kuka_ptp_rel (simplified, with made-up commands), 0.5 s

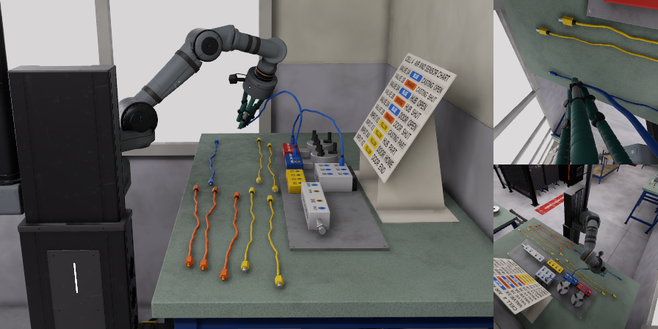R joints 47 17 41 65 1 99 -61, 492 -420 975, 42 33 -84, -52 -68 -52, 18. Torso joints 684. Base. Camera -1540 -414 1444, 96 -1 -29, -1 -100 -1

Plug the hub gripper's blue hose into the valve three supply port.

PTP_REL {A1 3.62, A2 2.89, A3 -11.26, A4 10.58, A5 -11.21, A6 -5.09, A7 -11.35}
GRIP(0.5)
